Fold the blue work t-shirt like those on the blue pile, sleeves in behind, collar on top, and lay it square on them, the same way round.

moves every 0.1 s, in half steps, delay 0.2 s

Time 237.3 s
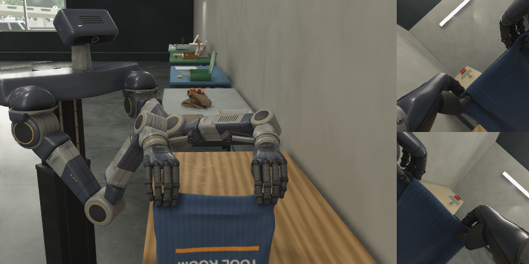C516 R485600455508585449526448418003t514541622i519559625m504558625r487555622l472555609e434634519 L536600457498585448516552584000t525456622i520439626m504445625r487448622l473447609e485587551

R495524531 L497524535
R497524535503500500500 L495524537503500500500
R495522537 L497524538
R495520539503502500500 L495522539e490522498
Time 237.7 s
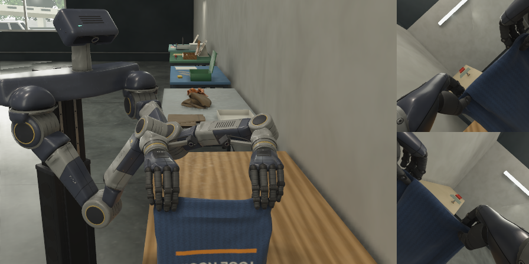C516 R485605461508586450526450418003t514541622i519559625m504558625r487555622l472555609e431637522 L535605464498586449516551585000t525456622i520439626m504445625r487448622l473447609e481594550

R495520539 L496522541503500500500e489520499
R495522539 L496522541
R495522539503500500500 L496522541503500500500
R497522538 L496522541
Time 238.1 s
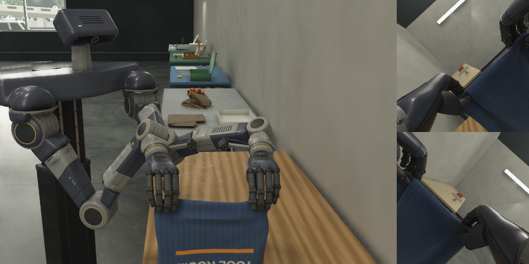C516 R485610469508587451525451417003t514541622i519559625m504558625r487555622l472555609e427640525 L535610471498587450515549586000t525456622i520439626m504445625r487448622l473447609e477600549

R495520537 L496522541503502500500
R495522537503500500500 L495524539504502502500
R495524537 L497524538
R495526537 L495526537503500500500
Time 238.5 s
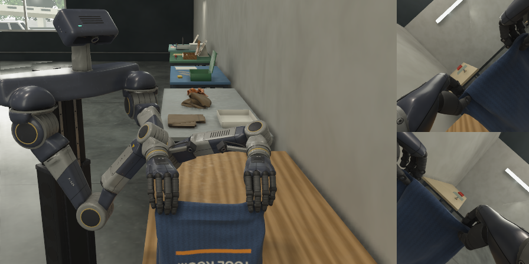C516 R484615477508587452526452416003t514541622i519559625m504558625r487555622l472555609e424643528 L534615480498588452516548586000t525456622i520439626m504445625r487448622l473447609e475605550

R495524534503500500500 L495528537
R495526534 L497528535503500500500
R497528535503500500500 L498528537
R497528535 L498528537503500500500
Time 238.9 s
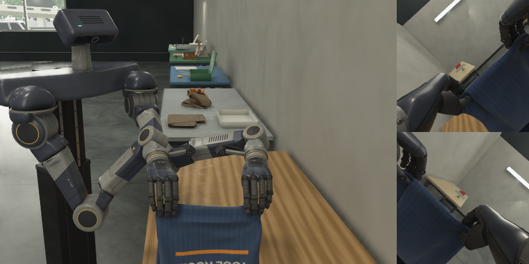C516 R484621484509588454526453415003t514541622i519559625m504558625r487555622l472555609e420646531 L534621487498588453516547587000t525456622i520439626m504445625r487448622l473447609e473610552

R495526534501500501500 L495528537e495516507
R495526534503500500500 L495528537503500500500
R495526534503500500500 L497528535503500500500
R495528534503500500500 L497528535503500500500
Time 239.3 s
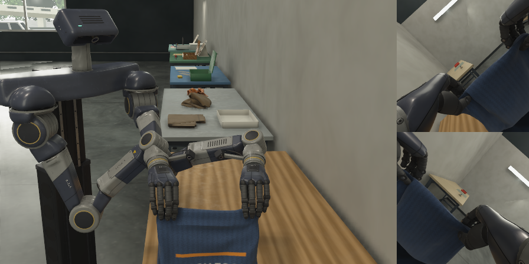C516 R483627491508589455526455415003t514541622i519559625m504558625r487555622l472555609e416648533 L534627494498589454516546588000t525456622i520439626m504445625r487448622l473447609e471615554

R495528534 L497528535503500500500e500528518
R495528534503502500500 L497528535503500500500e503534524
R495526534 L495528537503500500500
R497526532503500500500 L497528535503500500500
